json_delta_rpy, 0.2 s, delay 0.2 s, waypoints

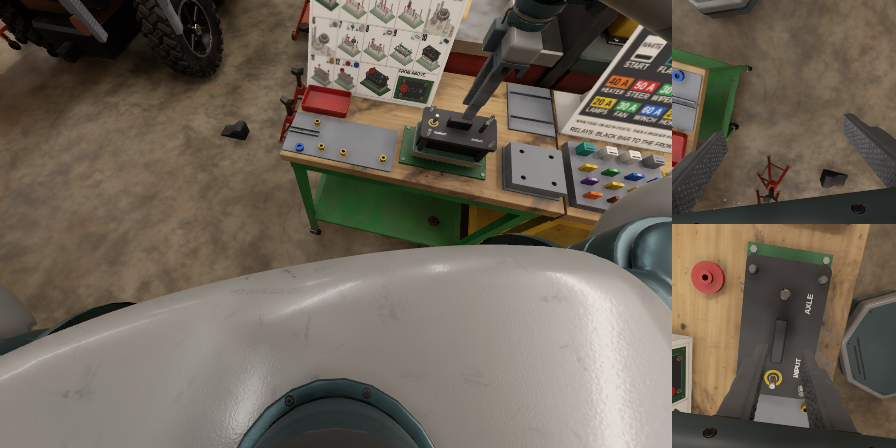R 490 -395 163, 0 0 -100, -91 41 0, 36. L 657 267 294, 0 0 -100, 0 100 0, 128. Head -10 69. Camera 110 -11 553, 35 -6 -93, -17 -98 0

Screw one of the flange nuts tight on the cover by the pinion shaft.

{"right": {"position": {"x": 0.0, "y": 21.0, "z": -0.2}, "rotation": {"roll": 0.1, "pitch": 0.1, "yaw": 15.8}}, "left": {"position": {"x": -0.3, "y": -0.1, "z": 0.1}, "rotation": {"roll": 0.0, "pitch": -0.1, "yaw": 0.0}}, "head": {"pan": -0.6, "tilt": -0.5}}
